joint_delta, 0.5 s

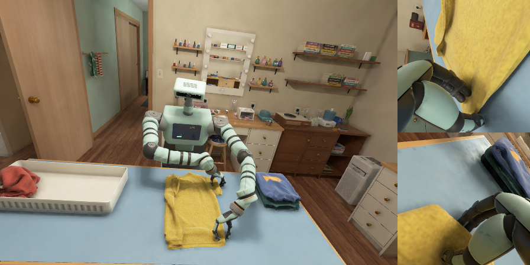R joints 93 15 -77 87 97 -57 11, 403 193 815, 0 0 -100, -7 100 0, 36, tips 12 15 104, 18 64 105, 3 63 105. L joints 80 39 -53 47 118 -63 -67, 729 164 814, 43 3 -90, -7 100 0, 27, tips 13 -19 105, 17 -58 105, 4 -60 106. Torso joints 159. Base. Camera 1228 -58 1514, -91 12 -41, 8 99 11

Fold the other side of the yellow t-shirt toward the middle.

R499500501498500501497491t501507499i500496499m500497499 L500498499495499498498492t500493498i501503499m500502499 B500500500
